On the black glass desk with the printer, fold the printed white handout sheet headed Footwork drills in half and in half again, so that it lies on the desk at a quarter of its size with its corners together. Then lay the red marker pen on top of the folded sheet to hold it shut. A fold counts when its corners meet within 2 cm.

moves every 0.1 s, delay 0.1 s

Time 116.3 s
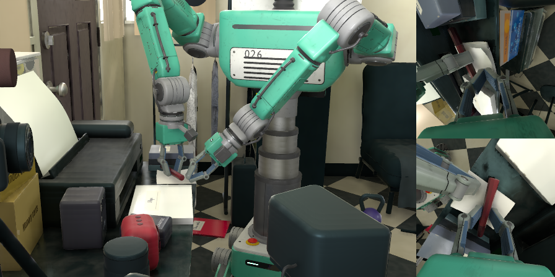C515 R479609559500600500412500452015e459484602 L492611553427568493568573510000e583508543

R498499501 L498502496
R497499502 L497502496
L498501497
R498500501 L498502497
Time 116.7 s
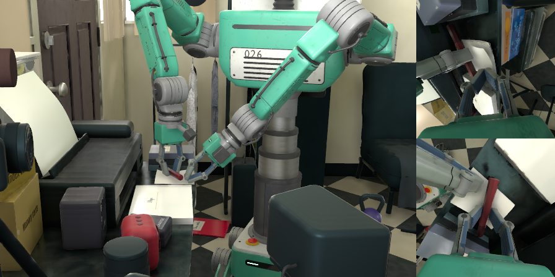C515 R478609559500600500412500452015e458484602 L491611551427568493568573510000e583509543

R499502501 L499502498
R500504501 L501500499
R501505501 L503494500
R501505501 L506488501
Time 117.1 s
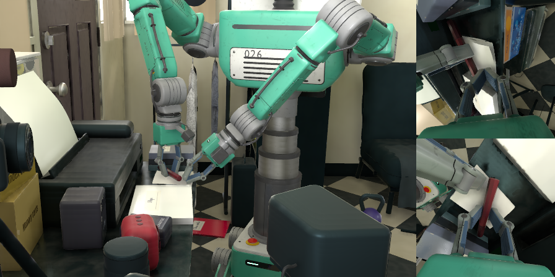C515 R478610559500600500412500452015e458485602 L490610551427568493568573510000e583508543

R501504501 L511483501
L517481501
L527481501
L536481502e530483490
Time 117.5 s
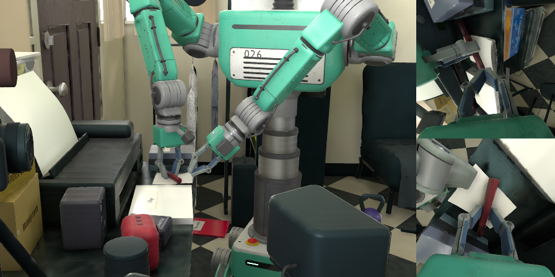C515 R478611559500600500412500452015e458485601 L496604551428569493568573510000e589500542

L541481502e535484489
L539482502e534485491
L524489501
L508496501
